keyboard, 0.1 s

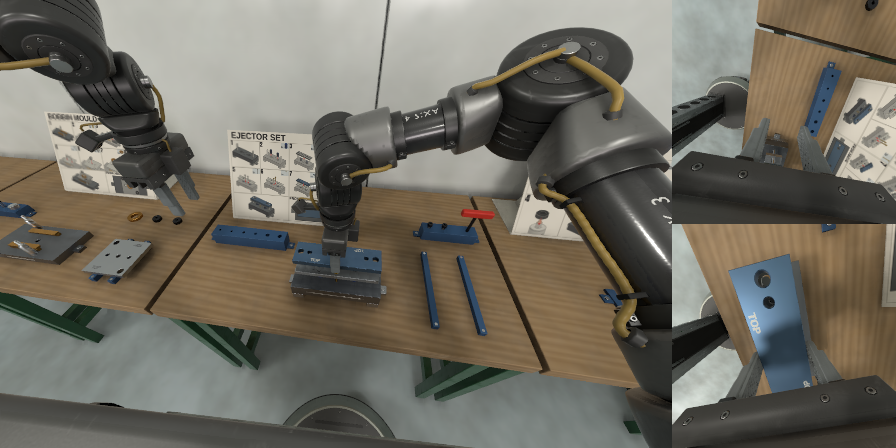R 4 440 318, 0 100 0, 14 0 99, 58. L -308 297 350, 0 100 0, 14 0 99, 40. Base. Camera 580, 0 72 70, 100 0 0

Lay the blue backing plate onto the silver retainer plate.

R> f1 x10
